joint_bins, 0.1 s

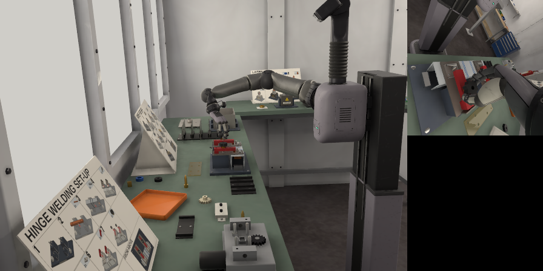R joints 112 51 53 71 -35 -90 -112, 483 -249 969, 0 1 -100, -50 87 0, 29, tips 13 17 105, 20 58 106, 5 59 105, -8 34 55. Torso joints 772. Base. Camera 508 1406 1403, 4 -97 -25, -100 -2 -5

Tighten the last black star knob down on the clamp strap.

130 132 127 133 129 135 137 45 128 134 126 128 124 127 128 127 127 128 128 128 128 128 128 128
